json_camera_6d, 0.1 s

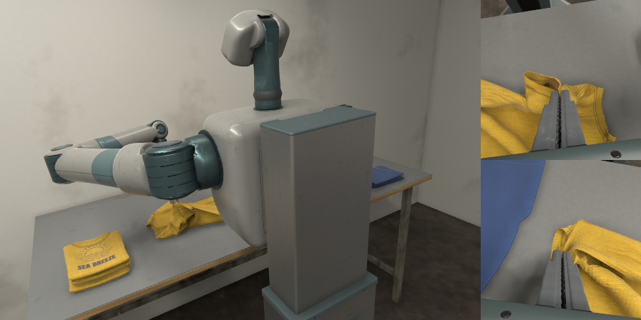R 30 170 1351, 28 96 -7, -87 23 -44, 2. L -243 146 1213, 26 97 0, -87 23 -43, 2. Base. Camera 665, -8 -94 -34
{"right": {"position": [0.030, 0.170, 1.351], "rotation": [0.402, -0.184, -0.897, -0.871, 0.225, -0.437], "gripper": 0.002}, "left": {"position": [-0.243, 0.146, 1.213], "rotation": [0.418, -0.107, -0.902, -0.872, 0.232, -0.432], "gripper": 0.002}, "base": [0.000, 0.000, 0.000]}

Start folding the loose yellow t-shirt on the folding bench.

{"right": {"position": [0.024, 0.178, 1.366], "rotation": [0.386, -0.232, -0.893, -0.871, 0.229, -0.436], "gripper": 0.002}, "left": {"position": [-0.244, 0.145, 1.213], "rotation": [0.419, -0.107, -0.902, -0.872, 0.230, -0.433], "gripper": 0.000}, "base": [0.000, 0.000, 0.000]}
